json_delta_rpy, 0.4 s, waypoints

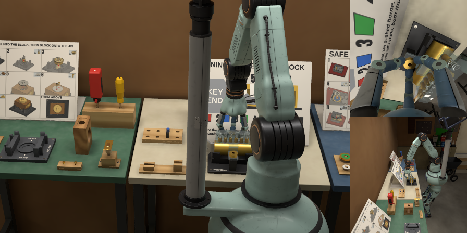R 388 95 79, 0 0 -100, -99 13 0, 21, tips 0 -16 145, 17 10 145, -15 10 145. Base. Camera -1268 193 1163, 85 5 -53, 7 -100 1

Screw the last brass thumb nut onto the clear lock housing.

{"arm": {"position": {"x": 0.0, "y": -0.1, "z": 3.8}, "grip": 0.04, "thumb": {"thumb_x": 2.0, "thumb_y": 9.9, "thumb_z": -4.5}, "index": {"index_x": -17.1, "index_y": -7.8, "index_z": -8.8}, "middle": {"middle_x": 13.6, "middle_y": -8.2, "middle_z": -6.7}}, "base": {"forward": -0.1, "left": 0.0, "turn_left": 0.0}}
